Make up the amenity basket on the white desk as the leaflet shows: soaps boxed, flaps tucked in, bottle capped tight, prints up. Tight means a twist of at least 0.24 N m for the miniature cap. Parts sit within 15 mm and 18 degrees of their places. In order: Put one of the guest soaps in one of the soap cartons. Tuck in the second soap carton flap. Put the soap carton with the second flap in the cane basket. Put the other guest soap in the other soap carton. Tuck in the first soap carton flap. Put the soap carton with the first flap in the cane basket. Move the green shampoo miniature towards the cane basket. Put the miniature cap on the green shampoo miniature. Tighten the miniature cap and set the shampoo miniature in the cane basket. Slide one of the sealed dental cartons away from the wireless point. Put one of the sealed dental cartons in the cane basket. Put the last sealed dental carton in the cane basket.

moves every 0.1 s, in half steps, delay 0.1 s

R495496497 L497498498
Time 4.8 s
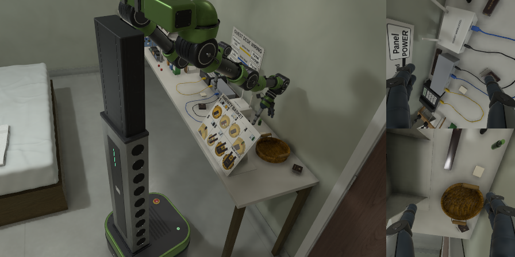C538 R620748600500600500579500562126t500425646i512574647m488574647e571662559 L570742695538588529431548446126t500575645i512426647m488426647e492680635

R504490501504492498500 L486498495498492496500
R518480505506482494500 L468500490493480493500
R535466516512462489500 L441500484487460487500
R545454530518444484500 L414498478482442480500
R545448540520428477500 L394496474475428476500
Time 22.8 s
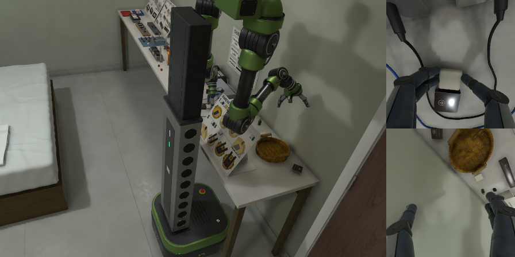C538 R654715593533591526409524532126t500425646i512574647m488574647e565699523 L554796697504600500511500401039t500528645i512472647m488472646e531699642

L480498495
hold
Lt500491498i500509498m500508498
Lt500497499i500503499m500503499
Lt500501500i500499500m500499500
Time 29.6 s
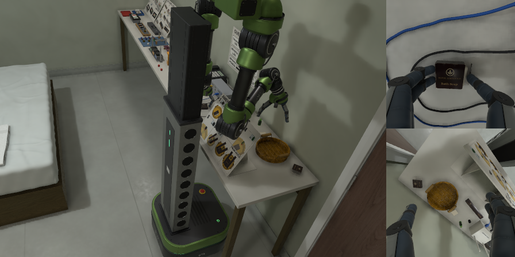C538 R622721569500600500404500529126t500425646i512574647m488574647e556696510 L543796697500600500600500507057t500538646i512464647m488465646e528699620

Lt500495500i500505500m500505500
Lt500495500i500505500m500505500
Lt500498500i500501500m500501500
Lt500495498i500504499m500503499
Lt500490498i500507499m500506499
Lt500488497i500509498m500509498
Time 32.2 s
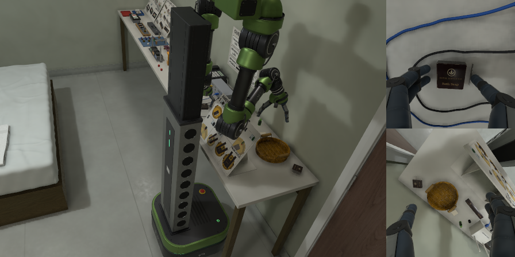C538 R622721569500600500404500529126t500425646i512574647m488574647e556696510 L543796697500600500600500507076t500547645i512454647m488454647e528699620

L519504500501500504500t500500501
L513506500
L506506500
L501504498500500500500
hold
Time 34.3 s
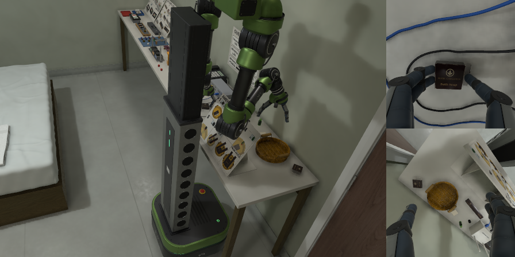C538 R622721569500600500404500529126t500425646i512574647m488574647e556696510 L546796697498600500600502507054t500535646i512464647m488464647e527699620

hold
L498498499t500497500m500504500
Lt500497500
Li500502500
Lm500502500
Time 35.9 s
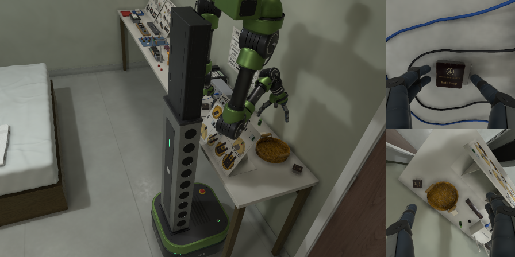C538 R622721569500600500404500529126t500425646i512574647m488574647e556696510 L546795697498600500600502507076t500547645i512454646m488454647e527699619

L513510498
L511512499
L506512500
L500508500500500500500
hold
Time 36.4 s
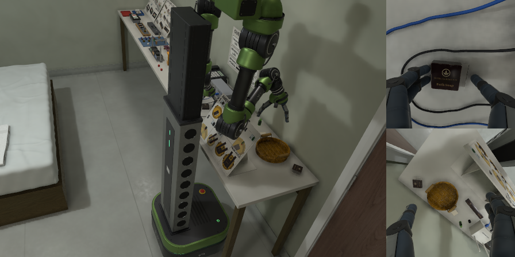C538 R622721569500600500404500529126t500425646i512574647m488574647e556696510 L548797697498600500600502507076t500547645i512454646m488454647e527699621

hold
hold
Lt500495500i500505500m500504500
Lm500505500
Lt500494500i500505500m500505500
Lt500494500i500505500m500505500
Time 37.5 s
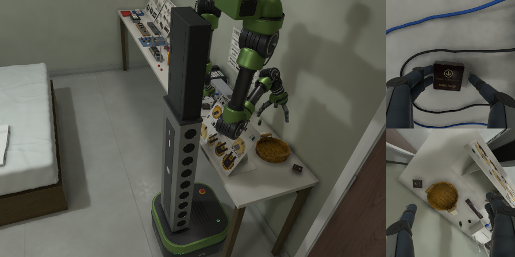C538 R622721569500600500404500529126t500425646i512574647m488574647e556696510 L548797697498600500600502507064t500543645i512462647m488462647e527699621

Lt500495500
Lm500502500
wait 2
L498498499
L498494499
L498490499
L499488497
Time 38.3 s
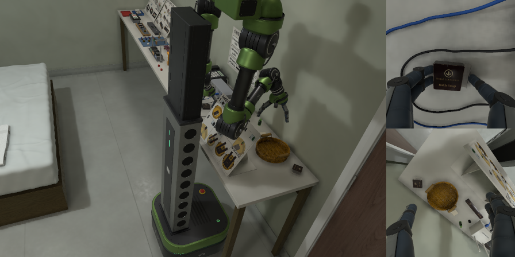C538 R622721569500600500404500529126t500425646i512574647m488574647e556696510 L548797697498600500600502507063t500542645i512462647m488462647e527699621

hold
Lt500497500i500503500m500504500
Lt500497500i500503500
L500500500t500497500i500503500
L500506500501500498500t500496500i500503500
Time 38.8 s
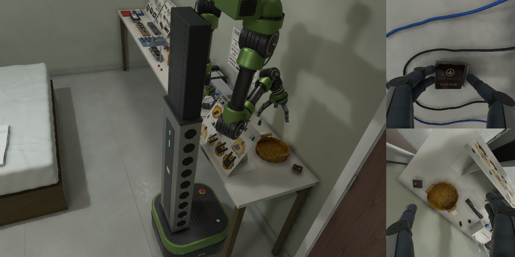C538 R622721569500600500404500529126t500425646i512574647m488574647e556696510 L548795697498600500600502507058t500539645i512464647m488464647e527699620

L500510500499500496500m500503500
L500510500
L498508499i500504499
L498506499501500498500
hold
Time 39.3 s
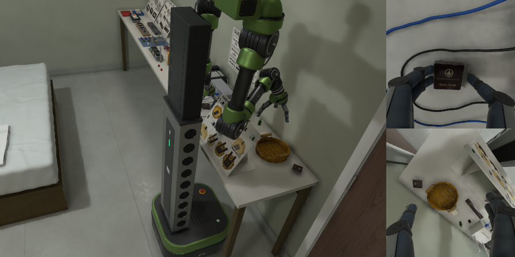C538 R622721569500600500404500529126t500425646i512574647m488574647e556696510 L548797697500600500600500507060t500540646i512463647m488463647e527699621

hold
hold
Lt500496500i500504500m500504500
Lt500499500i500501500m500501500
Lt500501500i500499500m500499500
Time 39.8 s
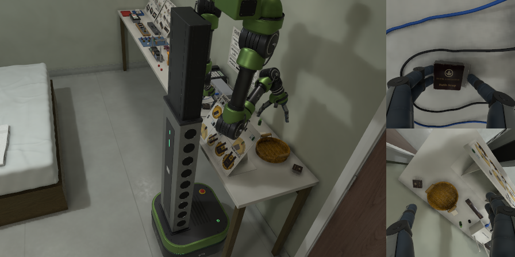C538 R622721569500600500404500529126t500425646i512574647m488574647e556696510 L548797697501600500600499507061t500541646i512462647m488462647e527699621

Lt500502500i500498500m500498500
L500500500t500503500i500497500m500497500
Lt500504500i500496500m500496500
Lt500506500i500493500m500491500
Lt500503500
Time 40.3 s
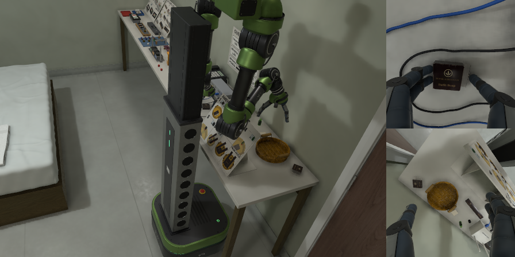C538 R622721569500600500404500529126t500425646i512574647m488574647e556696510 L548797697500600500600500507069t500545646i512459647m488459647e527699621

Lm500496500
hold
hold
L504498499499500502500
L509498499500500506500
L507500498
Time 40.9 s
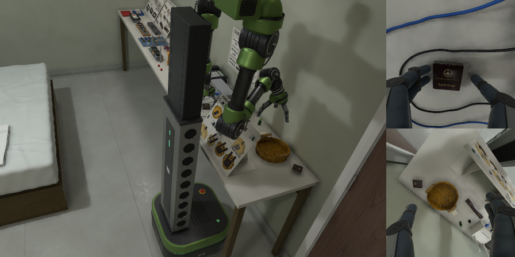C538 R622721569500600500404500529126t500425646i512574647m488574647e556696510 L549797697499600500600501507077t500547646i512454647m488453647e527699621

L503504499
hold
L498504499
hold
hold
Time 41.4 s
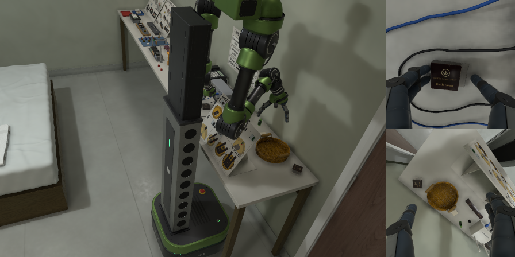C538 R622721569500600500404500529126t500425646i512574647m488574647e556696510 L549797697498600500600502507077t500547645i512454647m488453647e527699621

hold
Lt500496500i500504500m500503500
Lt500495500i500505500
Lm500504499
Lt500495500i500505500m500504499
Lt500495500i500505500m500505500
Lt500495500i500505500m500505500
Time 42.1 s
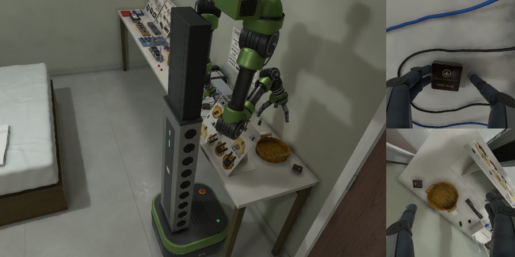C538 R622721569500600500404500529126t500425646i512574647m488574647e556696510 L549797697498600500600502507069t500545645i512460647m488458646e527699621

Lt500495500i500505500m500505500
Lt500495500i500505500m500505500
Lt500499500i500501500m500501500
Lt500496500i500502499m500502500
hold
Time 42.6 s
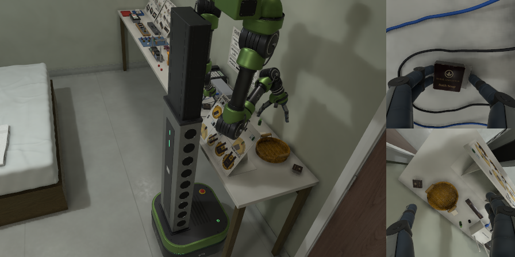C538 R622721569500600500404500529126t500425646i512574647m488574647e556696510 L549797697498600500600502507063t500543645i512463647m488462647e527699621

hold
L498498499i500502500
L498496499
L498492499
L498490499
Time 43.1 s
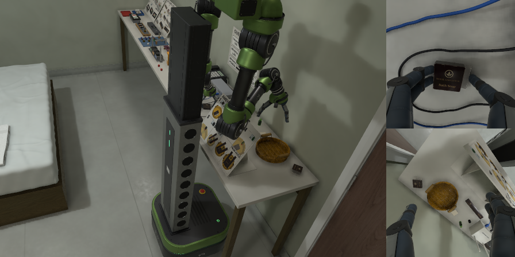C538 R622721569500600500404500529126t500425646i512574647m488574647e556696510 L549797697498600500600502507063t500542645i512463647m488462647e527699621

hold
Lt500496500i500503500m500503500
Li500503500
Lt500497500i500503500m500503500
L498504499499500497500t500497500i500504500m500503500
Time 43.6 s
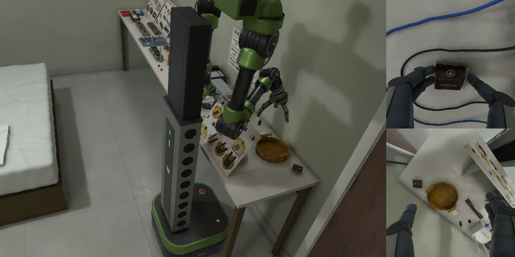C538 R622721569500600500404500529126t500425646i512574647m488574647e556696510 L549796697498600500600502507058t500539645i512465647m488464647e527699620

L498508499499500496500t500497500m500503500
L499508502t500497500i500503500m500503500
L500504500501500496500t500497500i500503500m500503500
Lt500495500i500505500m500505500
Lt500499500i500501500m500501500
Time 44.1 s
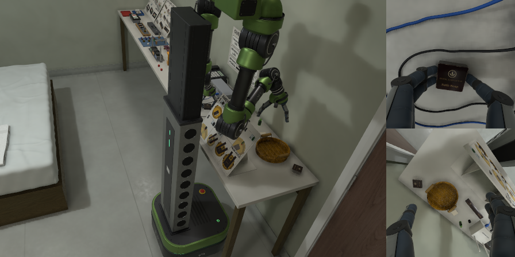C538 R622721569500600500404500529126t500425646i512574647m488574647e556696510 L549797697500600500600500507051t500536645i512469647m488467647e527699621

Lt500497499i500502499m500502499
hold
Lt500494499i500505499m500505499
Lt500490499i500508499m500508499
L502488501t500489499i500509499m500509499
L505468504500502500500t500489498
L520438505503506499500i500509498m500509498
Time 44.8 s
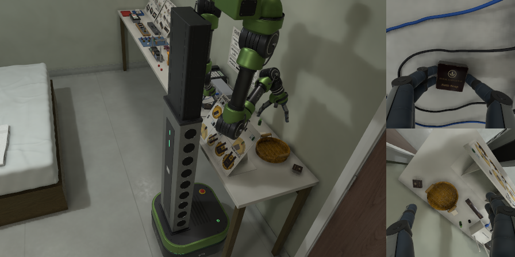C538 R622721569500600500404500529126t500425646i512574647m488574647e556696510 L549795697500600500600500507048t500534645i512469647m488468647e527699620

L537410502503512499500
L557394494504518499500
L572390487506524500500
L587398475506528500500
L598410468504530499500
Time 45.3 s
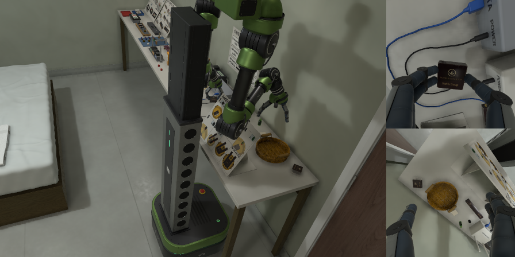C538 R622721569500600500404500529126t500425646i512574647m488574647e556696510 L559777697500600503600500496048t500534645i512469647m488469646e525698615

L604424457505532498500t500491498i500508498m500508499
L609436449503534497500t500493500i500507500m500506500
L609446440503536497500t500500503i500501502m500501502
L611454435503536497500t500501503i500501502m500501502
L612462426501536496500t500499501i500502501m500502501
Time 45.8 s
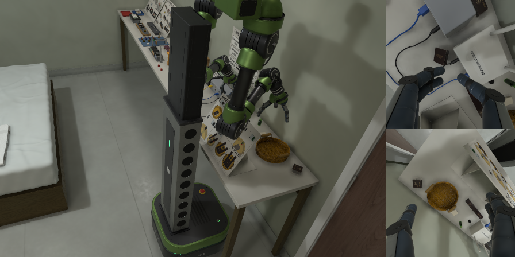C538 R622721569500600500404500529126t500425646i512574647m488574647e556696510 L584762686502600507595501469026t500523645i512480646m488479646e518698616

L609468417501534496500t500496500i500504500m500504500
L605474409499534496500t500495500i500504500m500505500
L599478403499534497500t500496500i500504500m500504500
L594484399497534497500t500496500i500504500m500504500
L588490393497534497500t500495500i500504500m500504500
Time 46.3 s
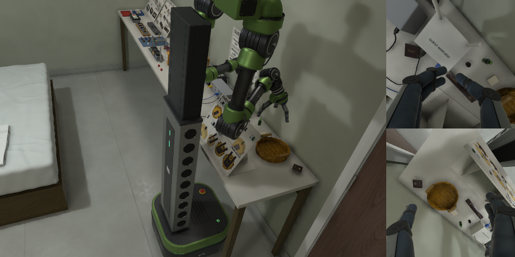C538 R622721569500600500404500529126t500425646i512574647m488574647e556696510 L604756670504600507586500449016t500517645i512485646m488484646e517698622

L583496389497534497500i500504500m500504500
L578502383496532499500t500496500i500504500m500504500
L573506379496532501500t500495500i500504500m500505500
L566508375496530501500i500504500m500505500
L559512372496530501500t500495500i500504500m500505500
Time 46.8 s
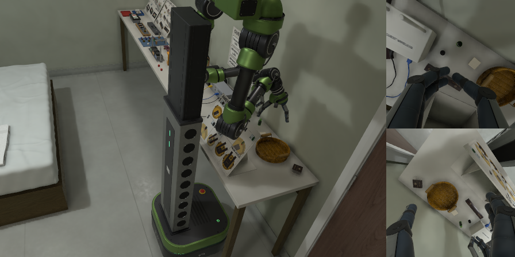C538 R622721569500600500404500529126t500425646i512574647m488574647e556696510 L623756644506600504570499429001t500510645i512491646m488491647e524699630

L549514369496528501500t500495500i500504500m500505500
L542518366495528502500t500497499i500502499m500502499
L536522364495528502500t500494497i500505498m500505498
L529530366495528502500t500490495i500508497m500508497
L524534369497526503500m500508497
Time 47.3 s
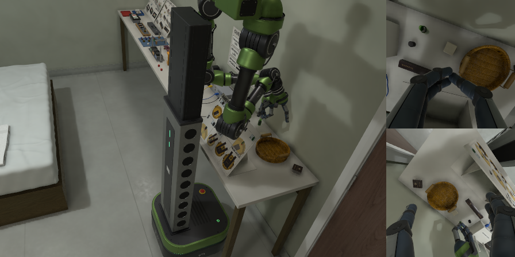C538 R622721569500600500404500529126t500425646i512574647m488574647e556696510 L631759619505600502556499417000t500505644i512495646m488495646e532699631

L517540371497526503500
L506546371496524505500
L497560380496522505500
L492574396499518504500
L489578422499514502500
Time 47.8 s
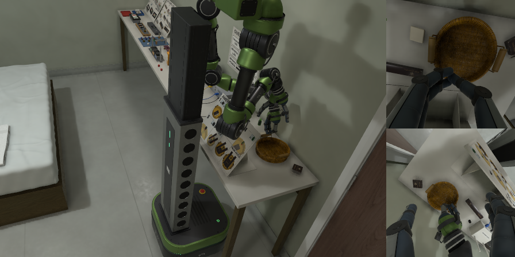C538 R622721569500600500404500529126t500425646i512574647m488574647e556696510 L634769593501600500541499409000t500503644i512497646m488497646e542698628

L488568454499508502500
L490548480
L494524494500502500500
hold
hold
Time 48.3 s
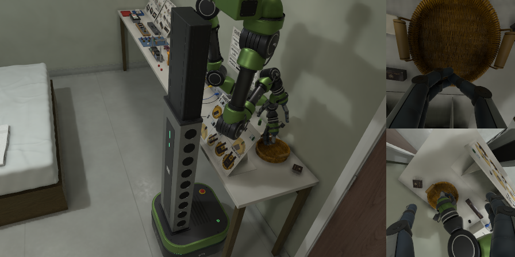C538 R622721569500600500404500529126t500425646i512574647m488574647e556696510 L633780585500600500536500407000t500503644i512497646m488497646e548697625

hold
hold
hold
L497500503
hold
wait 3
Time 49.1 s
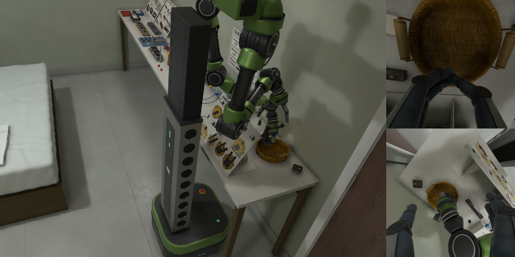C538 R622721569500600500404500529126t500425646i512574647m488574647e556696510 L632781585500600500536500407000t500503644i512497646m488497646e548697625

L492480510t500497498i500502498m500502498
L485464526t500513501i500487501m500487501
L467454558500504500500t500525503i500475502m500475502
L449456588500510500500t500533502i500470502m500470502
L438466612500518500500t500526500i500474500m500474500
L432474623503524499500
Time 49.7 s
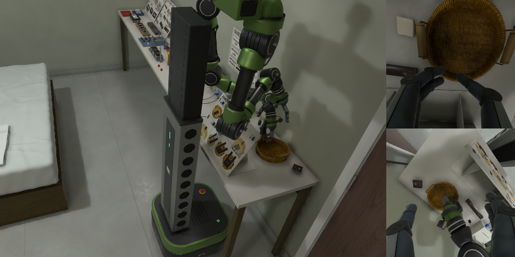C538 R623721569500600500404500529126t500425646i512574647m488574647e556696510 L628774593500600500534500406033t500526646i512476648m488476647e540698628

L432480625503530497500
L432484625504534495500
L430488624504538493500t500501500
L428490623508540490500
L424494622511542487500
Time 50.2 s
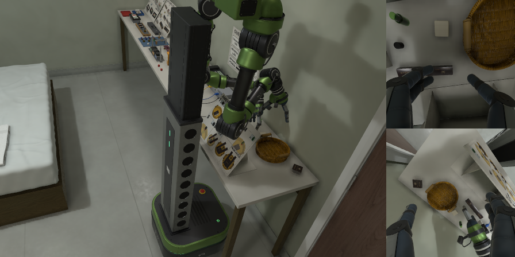C538 R622721569500600500404500529126t500425646i512574647m488574647e556696510 L613770621504600501511501401064t500541645i512460647m488460647e523699630

L425500620513542486500
L427506621518542485500
L429508621521542488500
L430510622522540491500
L431512620525540496500
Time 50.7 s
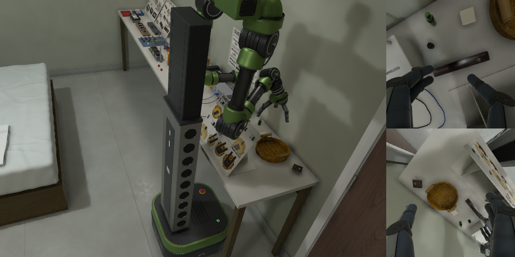C538 R622721569500600500404500529126t500425646i512574647m488574647e556696510 L598770647516598508481511402064t500541645i512460647m488460647e514698624

L431514620523538501500
L433514621521538505500
L433518621520536509500
L433522621518534510500
L431530620513530513500
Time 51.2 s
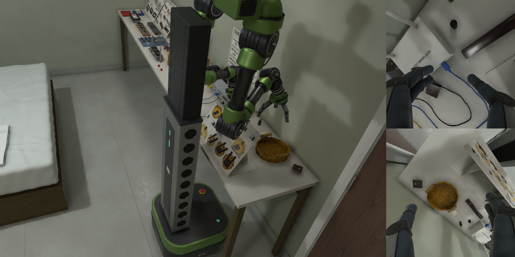C538 R622721569500600500404500529126t500425646i512574647m488574647e556696510 L584773672520597517456524413064t500541645i512460647m488460647e518698622

L432536618507524515500
L441548609498516518500
L452554591487510521500
L470546564480504521500
L484528535479502518500
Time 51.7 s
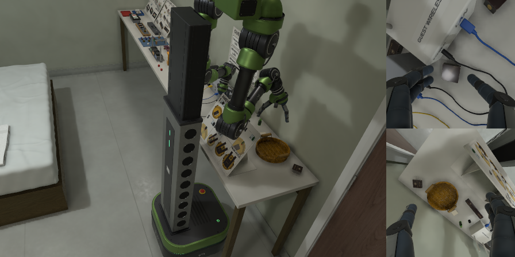C538 R622721569500600500404500529126t500425646i512574647m488574647e556696510 L572781692513598515443520421064t500541645i512460647m488460647e527699630

L495512513487500514500
L499502502493500508500
hold
L499498497
hold
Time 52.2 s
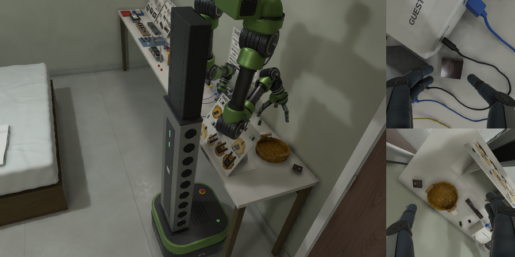C538 R622721569500600500404500529126t500425646i512574647m488574647e556696510 L570785697504600505441507420064t500541645i512460647m488460647e534699640

hold
hold
hold
L499500497
L499500497
hold
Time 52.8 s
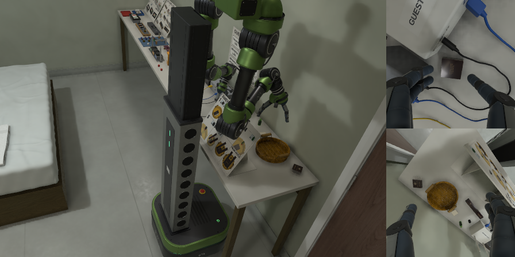C538 R622721569500600500404500529126t500425646i512574647m488574647e556696510 L570785696504600505441507420064t500541645i512460647m488460647e534699640

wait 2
L498516499
L497534501
L497550501
L497554501
L498546499
